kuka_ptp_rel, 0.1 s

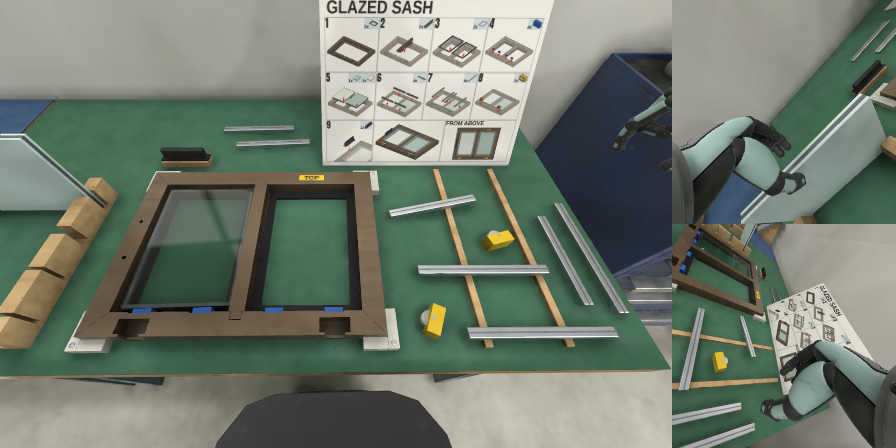R joints 10 94 26 102 144 -94 3, 441 -406 201, 0 0 -100, 71 71 0, 25, tips 13 13 104, 13 65 106, 5 37 62. L joints 51 104 -32 77 127 -74 13, 522 566 191, 0 1 -100, -100 2 0, 34, tips 13 -16 104, 18 -63 105, 3 -63 105. Torso joints 177. Base. Camera 182 -2 432, 56 -2 -83, -3 -100 1

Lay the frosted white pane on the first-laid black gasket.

R: GRIP(25.4)
L: PTP_REL {A1 -1.12, A2 0.47, A3 -0.29, A4 0.79, A5 0.02, A6 1.73, A7 -0.48}
L: GRIP(33.9)
